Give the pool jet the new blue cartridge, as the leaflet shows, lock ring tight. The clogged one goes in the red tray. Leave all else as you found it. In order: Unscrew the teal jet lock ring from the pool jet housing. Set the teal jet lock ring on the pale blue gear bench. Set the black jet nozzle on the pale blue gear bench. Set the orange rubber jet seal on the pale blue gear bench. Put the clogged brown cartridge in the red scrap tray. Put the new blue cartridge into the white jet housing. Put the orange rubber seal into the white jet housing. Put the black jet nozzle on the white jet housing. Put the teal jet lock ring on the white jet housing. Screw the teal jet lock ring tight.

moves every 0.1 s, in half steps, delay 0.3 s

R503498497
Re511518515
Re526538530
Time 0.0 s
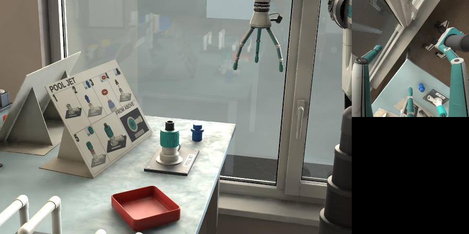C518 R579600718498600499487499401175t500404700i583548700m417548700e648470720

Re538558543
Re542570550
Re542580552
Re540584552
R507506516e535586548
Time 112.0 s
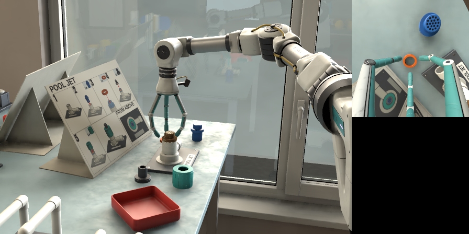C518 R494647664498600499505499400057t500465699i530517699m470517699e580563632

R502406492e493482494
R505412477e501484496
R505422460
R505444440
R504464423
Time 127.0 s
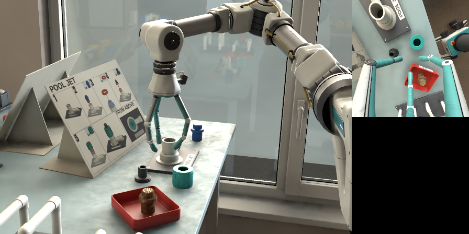C518 R495625576498600498534499406052t500468699i528516700m472516699e570545625

R540504625502512500500e579574533
R542504626502510500500e574572526
R540502625500510500500e569568521
R541500623500510498500e560568517
R538498627502510498500
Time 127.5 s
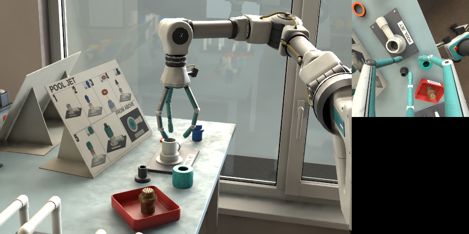C518 R502626601498600498527499404052t500468699i528516700m472516699e587558633

R540496629502512498500
R537496631502512498500
R538494629502512498500
R538494627502510498500
R538494627502510500500
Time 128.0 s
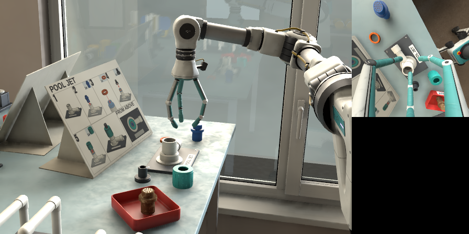C518 R509626625498600498520498402052t500468699i528516700m472516699e597568635

R538494627502510500500
R538496627502510500500
R538504619502510498500
R534514606502510498500
R526532577502510498500
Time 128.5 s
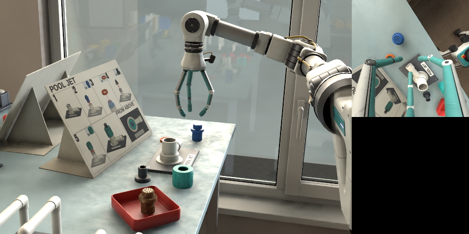C518 R516625653498600498512498401052t500468699i528516700m472516699e602576635

R517548547
R508552520504506501500
R505546505
R502528498
R503514497500502500500
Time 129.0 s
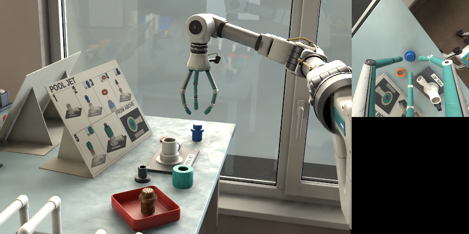C518 R521631668499600498507498400052t500468699i528516700m472516699e603577635

hold
hold
hold
R505500497t500502500i497499500m502499500
R505506497i496498499m504498499
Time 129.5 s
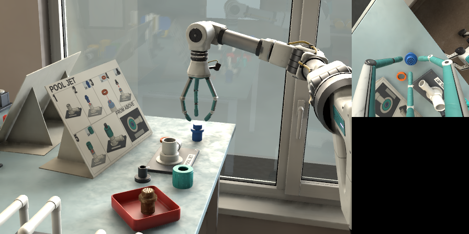C518 R521636669499600499505499400052t500468699i528516700m472516699e604579635

R504514499t500508498i489494497m511494497
R504522499t500501500i499499500m501499500
R505526497t500506499i493496499m507496499
R503526497t500497502i505502502m496502502
R503522497t500498501i504502501
R503518497
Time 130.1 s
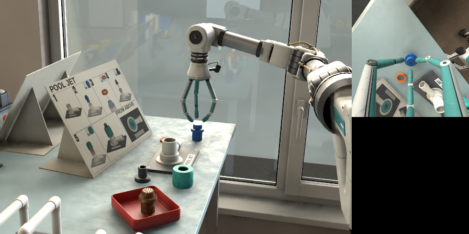C518 R521639669499600499505499400039t500473698i522513698m478513698e604580635

hold
hold
hold
hold
Rt500503500i498499500m503499500
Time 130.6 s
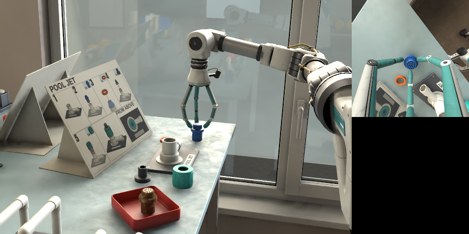C518 R521643669499600499505499400044t500471699i525514699m475514700e605581635

Rt500508500i493496500m508496500
Rt500512500i490494500m511494500
Rt500501500i498499500m502499500
Rt500504498i494497497m506496497
Rt500510496i486492494m514492494
Rt500516495i480489493m521488492
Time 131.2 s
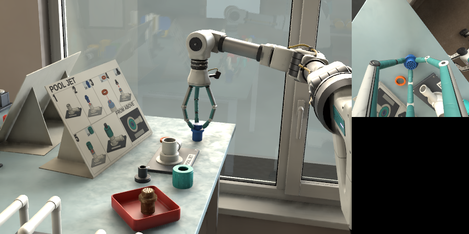C518 R521644669499600499505499400030t500480700i519511700m482511700e605581635

hold
hold
Rt500513496i480490493
hold
hold
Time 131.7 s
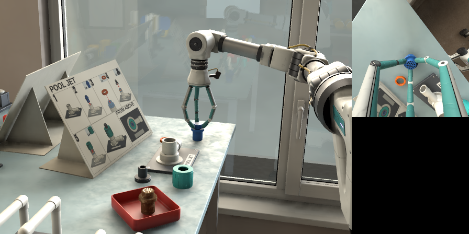C518 R521644669499600499505499400026t500481698i518510699m483509699e605581635

R503488497
R503478497
R503464497
R503452497
R503440497
R501428496
R499418494
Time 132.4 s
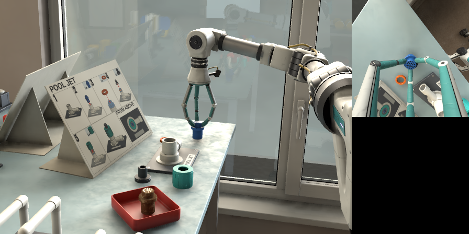C518 R521641669499600499505499400026t500481698i518510699m483509699e605581635

R498412489
R491416476
R486426460m520490493
R478446440
R473466427
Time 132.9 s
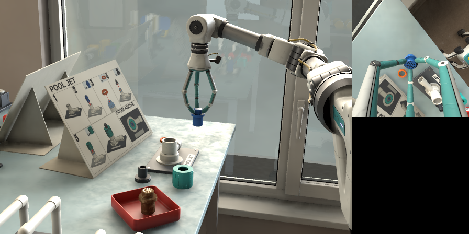C518 R521628669498600499505499400026t500481698i518510699m483509699e603577635

R469484418
R465492415
R466496413e482482500
R466496413e480484500
R466496413
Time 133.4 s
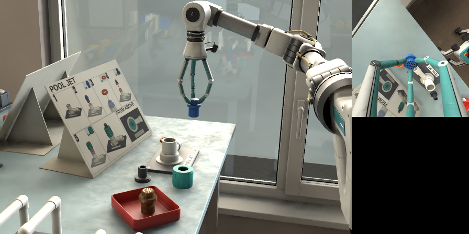C518 R516618658499600499505499400026t500481698i518510699m484510699e600571635

R466492413
R466494413
R466496413
R465498415
R463496416
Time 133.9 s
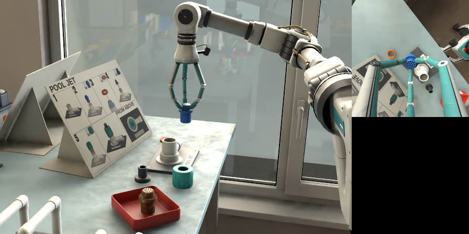C518 R508618640499600499505499400026t500481698i518510699m484510699e595565635

R466496419
R469498426
R475504437i479491493
R480510451
R489516467
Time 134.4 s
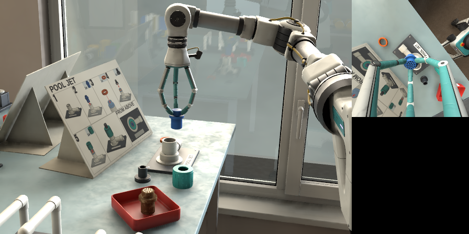C518 R501618624499600499505499400026t500481698i518510699m484510699e589558633

R494518480
R500514492
R501508496
hold
hold
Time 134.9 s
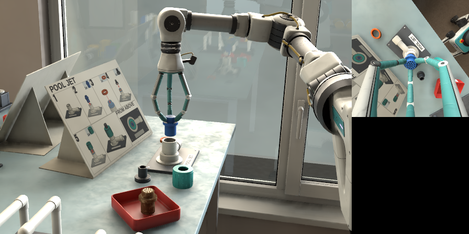C518 R497620616499600499505499400026t500482698i518510699m483510699e586555632

Rm521490492
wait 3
R501498496
R501500496
R501502496
R501504496
R503504497
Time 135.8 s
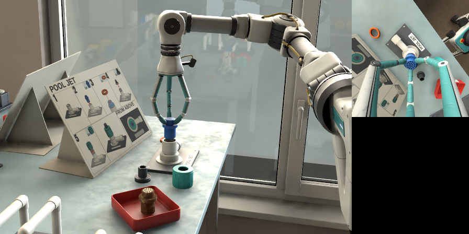C518 R497622616499600499505499400026t500482698i518510699m483510699e586556632

R503506497e502510502
R503506497e497516503
R502508498e500510502
R502506498e500508502
R502506498
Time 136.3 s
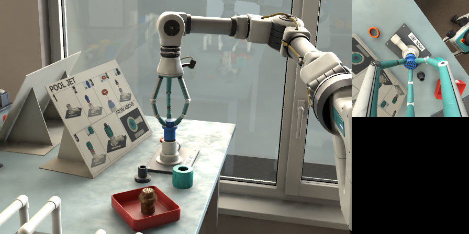C518 R497623616499600499505499400026t500482698i518510699m483510699e586556632

R501506496
R501506496
R501504496
hold
R503500497t500512496m521491492
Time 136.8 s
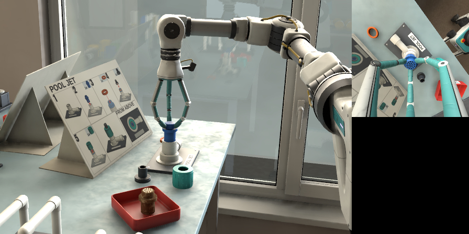C518 R497625616499600499505499400026t500482698i518510699m483510699e586558632

hold
hold
R500498498
hold
hold
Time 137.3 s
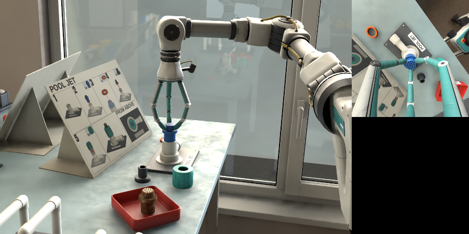C518 R497626615499600499505499400026t500482698i518511699m484511699e586558633

hold
R502498498
hold
R504500499
R504502499
R504504499
R502506498t500511497i478490492m521490492
R502508498
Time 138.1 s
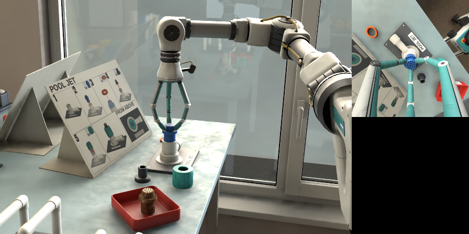C518 R497627616499600499505499400026t500482698i518511699m484511699e586558633

R502510498
R503510497
R503510497
R503510497
R500512498
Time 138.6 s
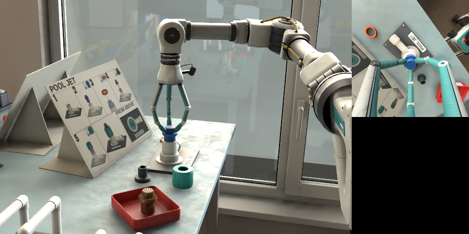C518 R497628616499600499505499400026t500482698i518511699m484510699e586559633

R500512498
R500510498
R500506498
R502504498
R502504498
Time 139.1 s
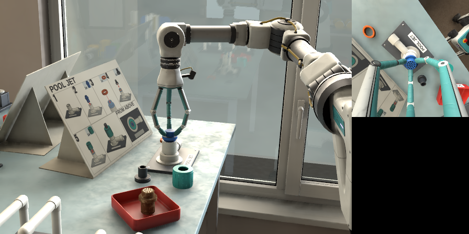C518 R497632616499600499505499400026t500482698i518511699m484510699e586559633

hold
hold
Ri478491492
hold
hold
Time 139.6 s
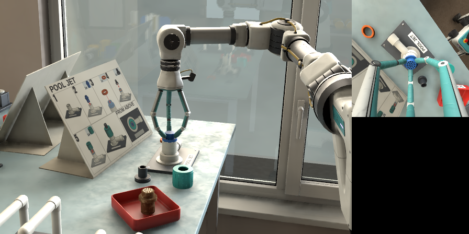C518 R497633616499600499505499400026t500482698i518511699m484510699e586559633

Rt500505499i488495497m511495497
Rt500499500i500500501m500500501
Ri501500500m499500500
Rt500499500i501501500m499501500
Rt500498500i501501499m499501499
Rt500497500i502501500m498501500
Rt500491500i507504500m492505500
Rt500487501i511506500m488506500
Rt500489501i509505500m490505500
Rt500494501
hold
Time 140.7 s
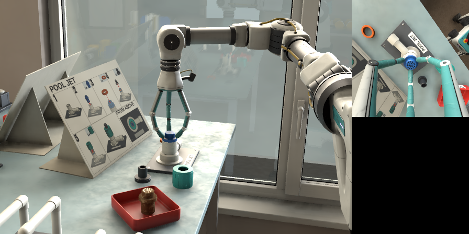C518 R497633616499600499505499400048t500470699i527515699m474516699e586560633

Rt500499500
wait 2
R503488497
R503478497
R503462497
R502452502
R499452522
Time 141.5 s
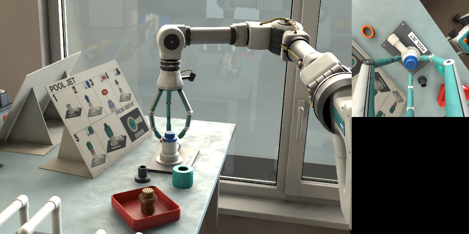C518 R497632616499600499505499400059t500464699i531518699m469518699e586560633

R498460547
R499476571
R497490587
R500500596e502512502
R499502600502500500500e498510502
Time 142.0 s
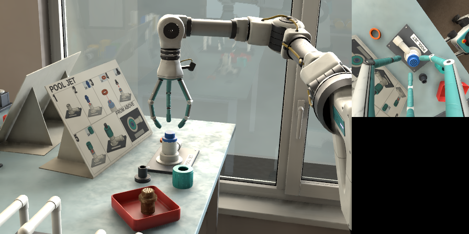C518 R496624622499600498505499400059t500464699i531518699m469518699e586558633

R498504602e492508500
R498502602e486504499
R498500602
R501502600
R500512596
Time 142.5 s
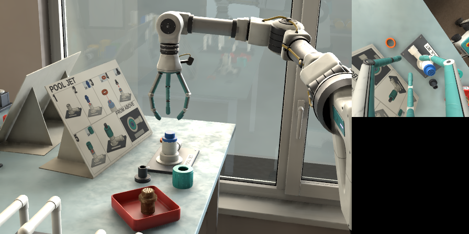C518 R496625640499600498505498400059t500464699i531518699m469518699e586559633

R499526588
R498550565
R497570542
R498582520
R498582508
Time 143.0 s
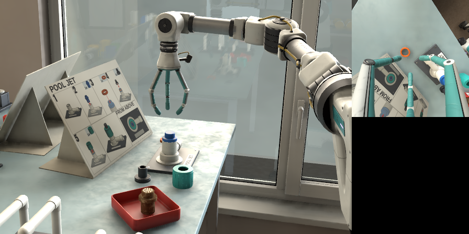C518 R495628659499600498505498400059t500464699i531518699m469518699e582558632

R498574500
R500566498
R503552497
R503536497
R503520497
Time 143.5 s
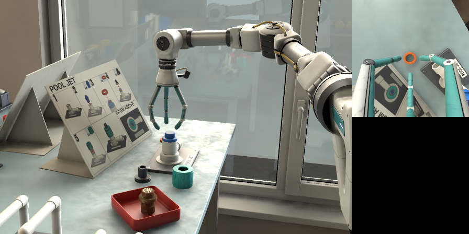C518 R494644664499600499505499400059t500464699i531518699m469518699e580561632

hold
hold
hold
hold
R503500497t500502500i498499500m502499500
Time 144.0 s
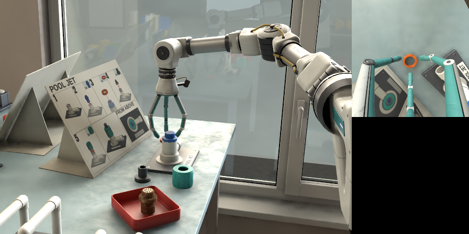C518 R494650664499600499505499400059t500464699i531518699m469518699e579563632

R503504497t500503500i497498500m503498500
R503508497t500508498i490494498m510494498
R502512498t500501500i499500500m501499500
R502514498t500499501e490512500
R504516499e490514498
R503514497i501500501e492516498
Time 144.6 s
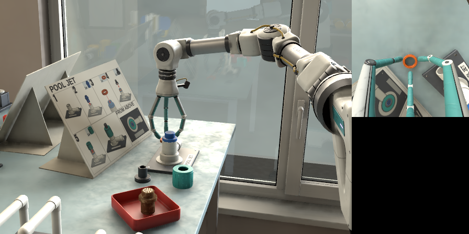C518 R494652663498600499505499400045t500470698i525514698m476514698e579564632

R503510497e494510499
hold
hold
hold
hold
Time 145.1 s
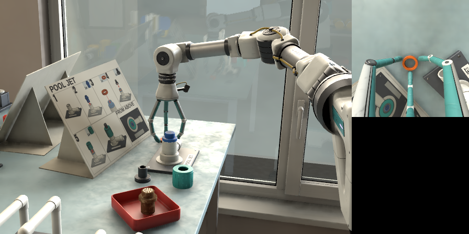C518 R494655664499600499505499400052t500467700i528516700m472516699e579565633

Rt500503500i497499500m502499501
Rt500506500i495498500m504498501
R502496498m504498500
Rt500506500i496497500m505497500
Rt500502499i498499499m503498499
Rt500505498i493495498m508495498
Rt500509497i487492496m513492496
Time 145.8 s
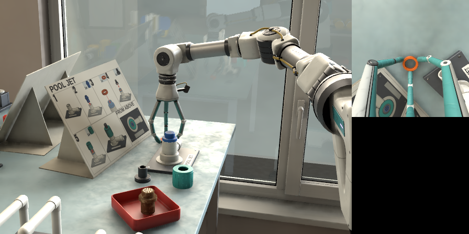C518 R494655664498600499505499400044t500472700i524515700m475515700e579566633

Rt500512497i485491496m515491496
Ri486492496m514492496
hold
Rt500510498
Ri486492496
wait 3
R503498497
hold
hold
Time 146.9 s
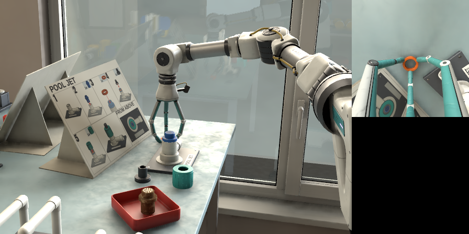C518 R494655664498600499505499400040t500474699i523514699m477514699e578566633

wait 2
R503494497
R503492497
R503488497
R503484497
R503482497
R503482497
R503484497
R503486497
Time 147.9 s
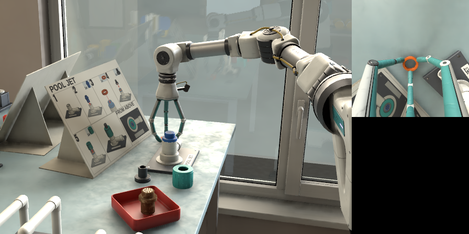C518 R494654664498600499505499400040t500474699i523514699m477514699e579565633

hold
hold
hold
hold
hold
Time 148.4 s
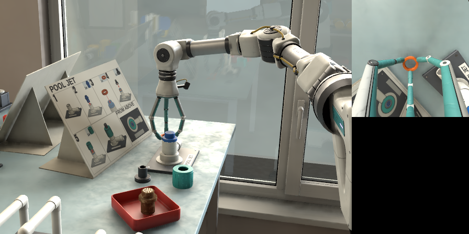C518 R494652664498600499505499400040t500474699i523514699m477514699e579565633

R502488498
R504480499
R502464498
R503454497
R503440497
R503430497
R503418497
R503410497
